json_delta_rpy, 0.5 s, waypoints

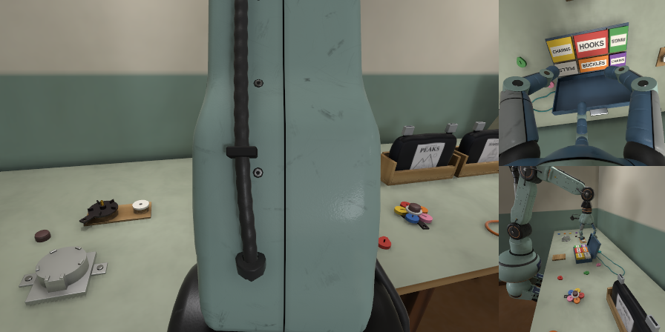R 402 -166 161, -9 4 -100, 68 73 -4, 77, tips 0 -46 147, 40 23 147, -40 23 146. Base. Camera -131 60 386, 84 -31 -44, -32 -95 4

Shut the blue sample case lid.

{"arm": {"position": {"x": 25.3, "y": 8.4, "z": 21.9}, "rotation": {"roll": -3.7, "pitch": 3.4, "yaw": -20.1}, "thumb": {"thumb_x": 0.0, "thumb_y": 0.2, "thumb_z": 0.0}, "index": {"index_x": 0.1, "index_y": 0.1, "index_z": -0.1}, "middle": {"middle_x": 0.2, "middle_y": -0.6, "middle_z": 0.5}}, "base": {"forward": -0.4, "left": -0.1, "turn_left": 0.0}}
